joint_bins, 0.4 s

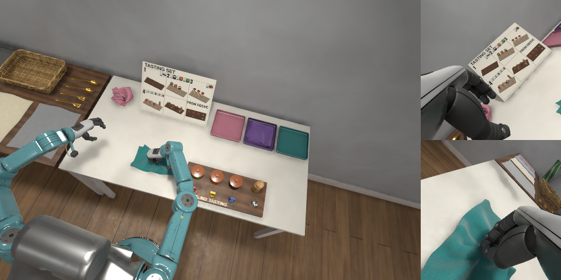R joints 83 7 -78 42 106 -67 -67, 597 -9 845, 0 1 -100, -4 100 1, 0, tips 15 46 121, 22 53 124, 4 55 125. L joints 73 60 -48 115 58 -62 37, 582 243 1052, 31 -17 -94, -91 24 -34, 50, tips 15 -14 125, 21 -79 126, 4 -79 125. Torso joints 256. Base. Camera 186 -311 2051, 46 4 -89, 26 -96 10

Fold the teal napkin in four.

125 125 129 122 127 129 123 0 128 128 128 128 128 128 128 128 128 128 128 128 128 128 128 128 133 128 128 128 128 128 128 128 128 128 128 128 128 128
